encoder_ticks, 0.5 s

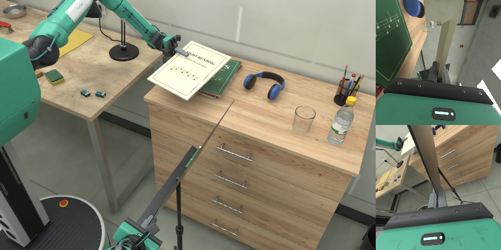R joints 83 26 -92 59 -30 67 -63, 720 -38 151, -17 87 -47, 94 0 -34, 2. L joints 28 108 -87 84 63 70 -67, 399 751 155, 96 -27 0, -5 -18 98, 8. Torso joints 706. Camera 1061 -453 1015, -35 64 -68, 88 48 0
2990,2341,1007,2719,1702,2810,1326,2,2365,3274,1062,3002,2759,2842,1285,8,706

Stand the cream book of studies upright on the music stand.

2990,2341,1007,2720,1702,2808,1328,0,2408,3238,1163,3086,2645,2831,1155,0,706
